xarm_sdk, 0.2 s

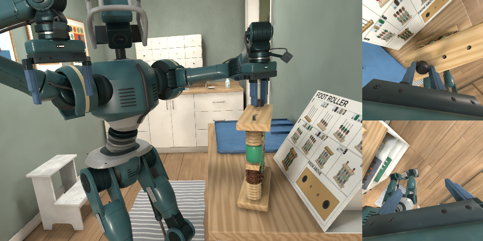R 259 -326 345, 0 0 -100, 0 -100 0, 110. L 505 173 260, 0 0 -100, -27 -96 0, 33. Base. Camera 841 -560 408, -66 71 -25, 74 67 -7
right.set_servo_cartesian([259.2, -325.9, 345.5, -180.0, 0.0, 0.0])
right.set_gripper_position(850)
left.set_servo_cartesian([504.6, 173.1, 260.1, -179.9, 0.2, -15.8])
left.set_gripper_position(256)
base.move(0.0, 0.0, 0.0)

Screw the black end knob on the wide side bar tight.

left.set_servo_cartesian([504.7, 173.2, 260.0, -179.9, 0.2, -15.8])
left.set_gripper_position(225)
